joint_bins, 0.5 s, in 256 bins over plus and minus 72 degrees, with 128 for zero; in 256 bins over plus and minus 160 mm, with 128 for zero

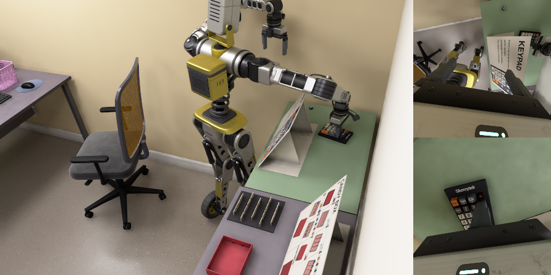R joints 87 84 -123 98 -96 54 -83, 323 -474 40, 0 0 -100, -99 -14 0, 0. L joints 125 -9 -82 86 125 -93 99, 259 -129 422, 0 0 -100, 0 -100 0, 110. Torso joints 478. Base. Camera -1009 -1199 1197, 47 64 -61, 74 -66 -12

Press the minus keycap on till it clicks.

132 130 134 134 131 137 132 70 128 129 128 129 128 128 129 255 128 128 128 128
